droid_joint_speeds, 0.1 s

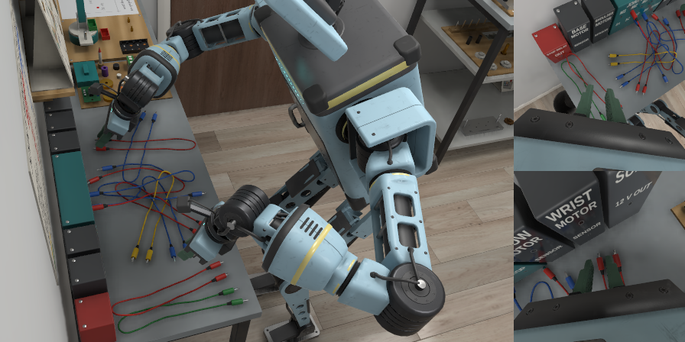R joints 77 37 -60 106 30 -92 72, 573 -215 42, 48 -15 -86, -30 -96 0, 23. L joints 100 75 -68 127 84 -67 10, 470 277 182, 36 -33 -87, -68 -74 0, 23. Torso joints 387. Base. Camera 668 898 1110, -32 -62 -72, -94 33 13

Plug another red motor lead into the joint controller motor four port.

[-0.11, -0.01, -0.05, -0.10, -0.09, 0.20, -0.05, 0.79, 0.00, 0.00, 0.00, 0.00, 0.00, 0.00, 0.01, 0.79, 0.000, 0.000, 0.000, 0.00]
